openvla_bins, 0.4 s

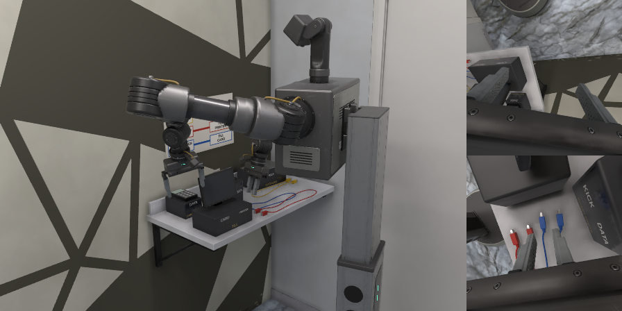R 82 158 1989, -21 97 11, -67 -22 71, 27. L -163 112 1534, 9 87 48, -91 27 -32, 110. Base. Camera 784, -3 -96 -27

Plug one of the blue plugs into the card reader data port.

114 147 151 128 128 128 62 128 128 128 128 128 128 255 128 128 128
